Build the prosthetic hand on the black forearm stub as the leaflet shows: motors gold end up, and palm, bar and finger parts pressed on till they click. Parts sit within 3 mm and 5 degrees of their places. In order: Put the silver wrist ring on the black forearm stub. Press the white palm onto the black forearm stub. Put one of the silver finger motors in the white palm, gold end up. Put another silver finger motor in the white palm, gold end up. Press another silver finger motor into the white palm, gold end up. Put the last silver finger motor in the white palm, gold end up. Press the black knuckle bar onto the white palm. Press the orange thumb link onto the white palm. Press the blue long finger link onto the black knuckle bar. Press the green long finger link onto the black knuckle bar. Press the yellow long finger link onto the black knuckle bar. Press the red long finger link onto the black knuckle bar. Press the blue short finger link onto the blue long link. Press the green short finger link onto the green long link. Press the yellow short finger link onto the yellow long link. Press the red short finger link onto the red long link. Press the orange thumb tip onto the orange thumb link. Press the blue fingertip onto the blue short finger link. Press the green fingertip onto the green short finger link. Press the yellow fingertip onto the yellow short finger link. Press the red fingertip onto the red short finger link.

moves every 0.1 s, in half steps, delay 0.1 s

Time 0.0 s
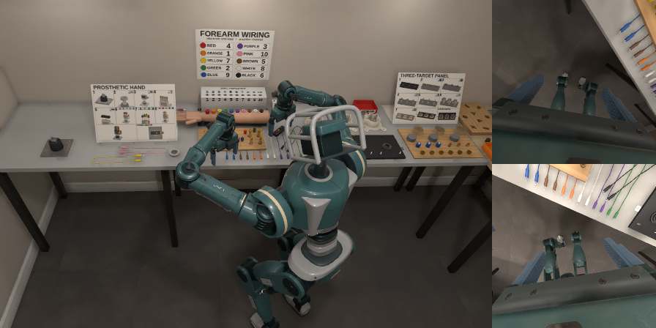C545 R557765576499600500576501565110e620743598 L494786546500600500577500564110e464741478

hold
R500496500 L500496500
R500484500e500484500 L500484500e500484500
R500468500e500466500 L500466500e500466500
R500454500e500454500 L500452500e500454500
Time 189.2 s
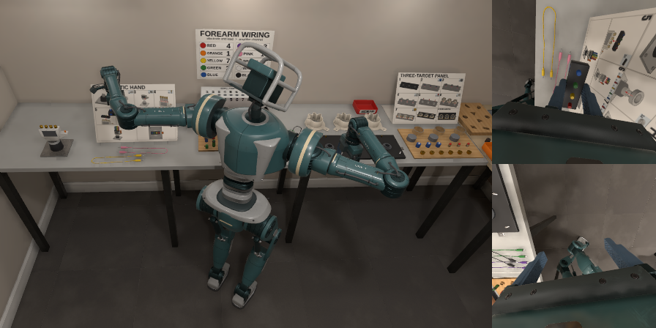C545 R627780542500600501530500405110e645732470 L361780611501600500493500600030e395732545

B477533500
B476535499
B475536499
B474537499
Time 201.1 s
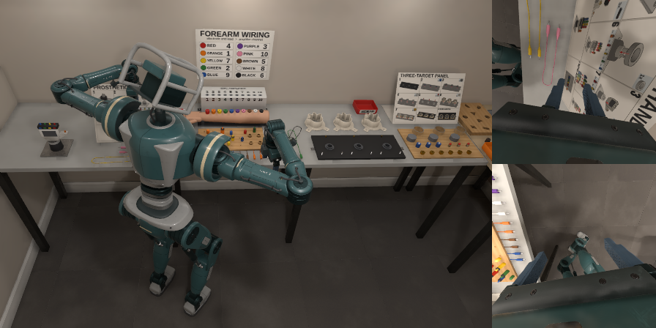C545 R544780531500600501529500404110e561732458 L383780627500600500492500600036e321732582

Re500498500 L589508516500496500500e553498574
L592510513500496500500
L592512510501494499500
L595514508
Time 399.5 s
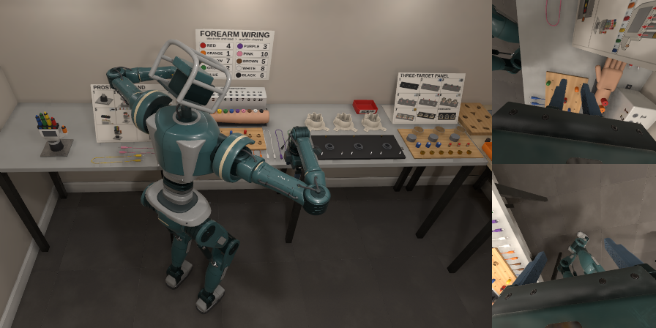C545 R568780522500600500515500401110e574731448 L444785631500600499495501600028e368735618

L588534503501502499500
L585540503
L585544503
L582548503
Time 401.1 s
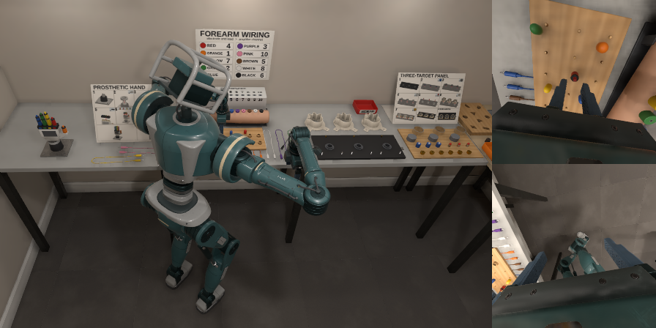C545 R568780522500600500515500401110e574732448 L487818632500600500496500600028e413753632

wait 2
L500502500
L497504500
L497506500
L496506501
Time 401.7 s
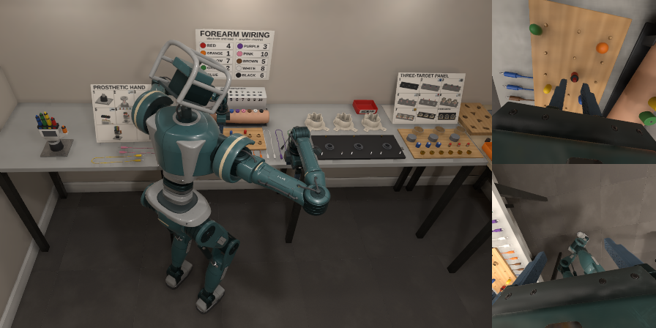C545 R568780522500600500515500401110e574732448 L487819632501600500496500600028e412753632

L496508501
L497510500
L499512499
L500512500
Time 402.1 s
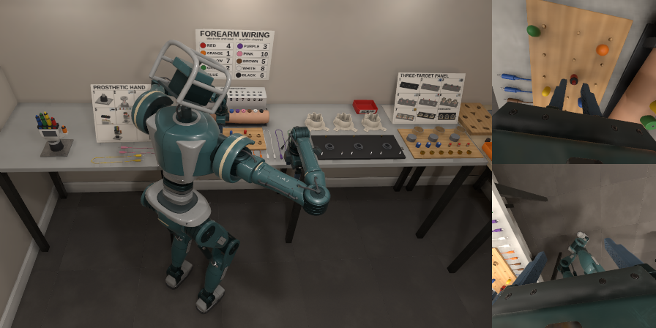C545 R568780522500600500515500401110e574732448 L486821632501600500496500600028e412754632

L500510500
L500510500
L500512500
L500512500
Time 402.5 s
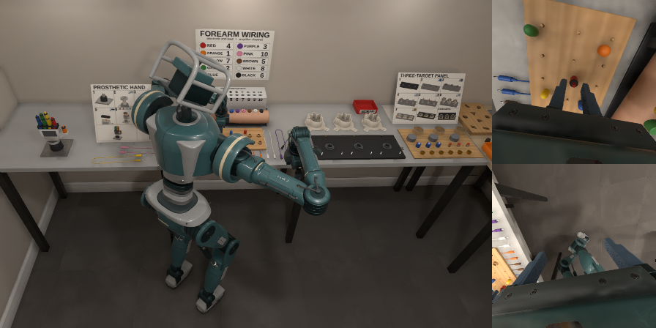C545 R568780522500600500515500401110e574732448 L486823632501600500496500600028e412755632

L500510500
L500508500
L500510500
L500510500
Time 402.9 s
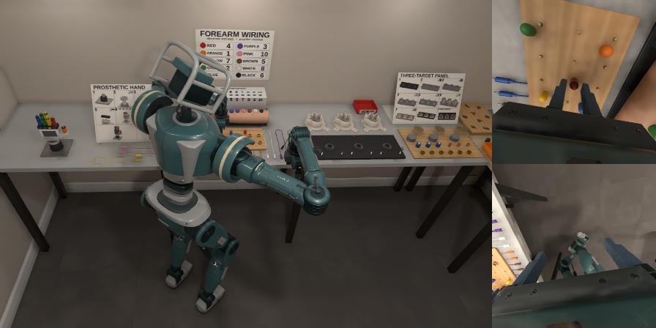C545 R568780522500600500515500401110e574732448 L486825632501600500496500600028e412756632

L500510500
L500508500
hold
L500502500
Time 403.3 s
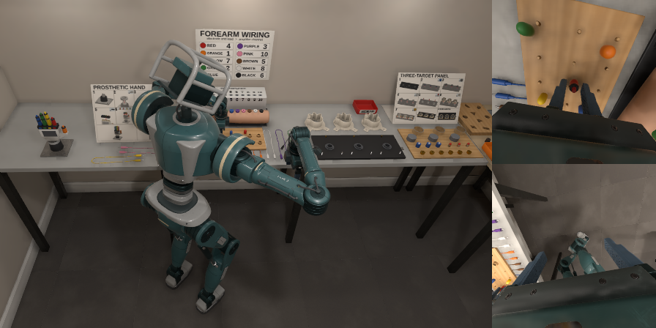C545 R568780522500600500515500401110e574732448 L486827632500600500496500600028e413757631

hold
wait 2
L500500500500500500472
hold
hold
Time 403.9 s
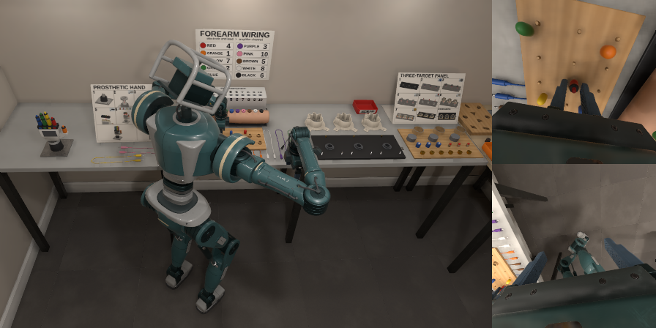C545 R568780522500600500515500401110e574732448 L486827632501600500496500600021e413757631

hold
hold
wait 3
L501496499
L501490499
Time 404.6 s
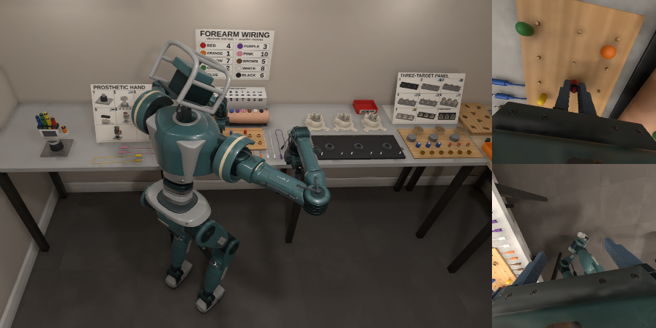C545 R568780522500600500515500401110e574732448 L486827632500600500496500600016e413757631

L500484500
L500478500
L499476501
L499476501
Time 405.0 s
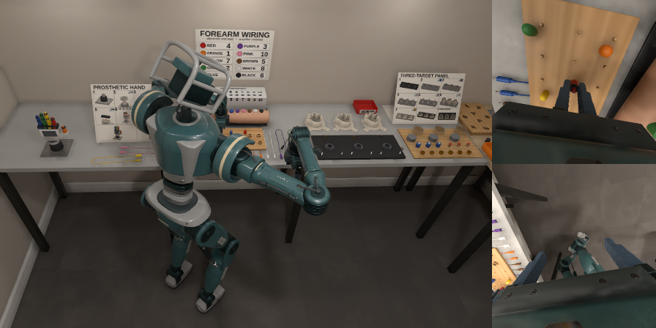C545 R568780522500600500515500401110e574732448 L486823632501600500496500600016e412756632

L500482500
L500484500
L500478500
L500466500
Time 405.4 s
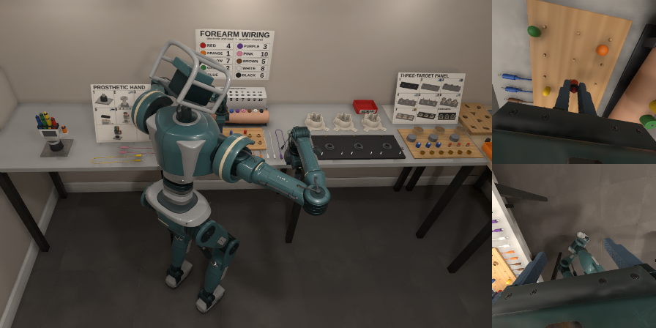C545 R568780522500600500515500401110e574732448 L486819632501600500496500600016e412754632

L493448499
L480436497
L456432498
L435436497
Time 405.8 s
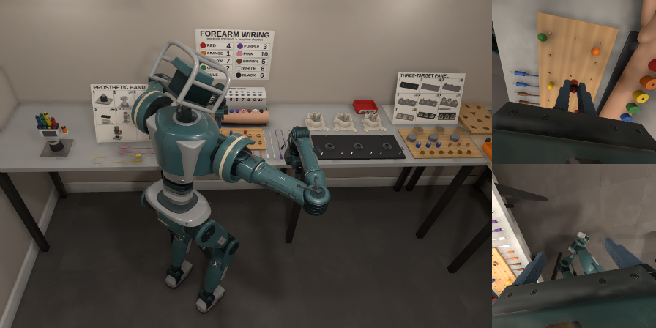C545 R568780522500600500515500401110e574732448 L483808632501600500497500600016e409750633

L421446497499500501500
L415454497
L415460497
L415462497
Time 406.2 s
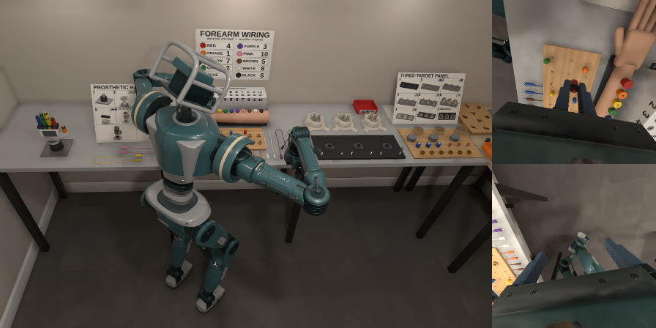C545 R568780522500600500515500401110e574732448 L466796631501600500496500600016e393743631

L414460498
L414458498
L412460497
L410462497
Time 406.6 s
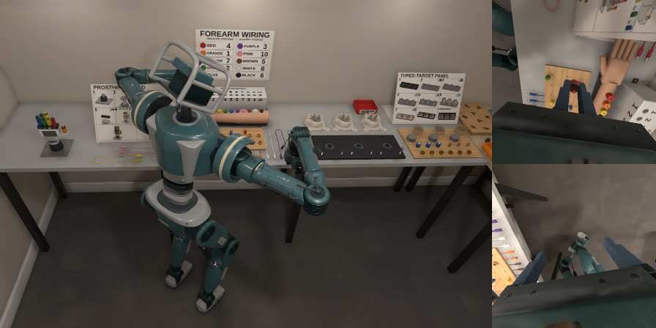C545 R568780522500600501515500401110e574732448 L448788631501600500497500600016e376738623

L408462495
L410464494
L411466492
L410470491
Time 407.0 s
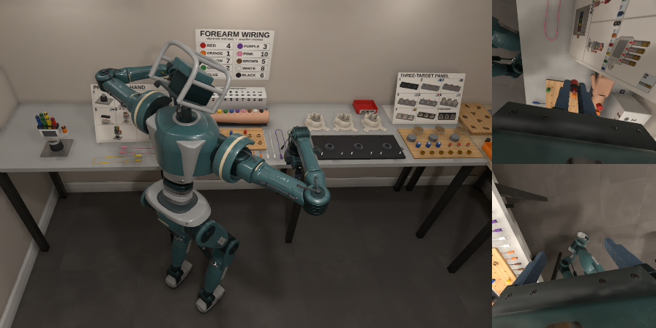C545 R568780522500600501515500401110e574732448 L429780630501600500497500600016e359733610

L407474494
L405476495
L408476495e460490413
L408478495
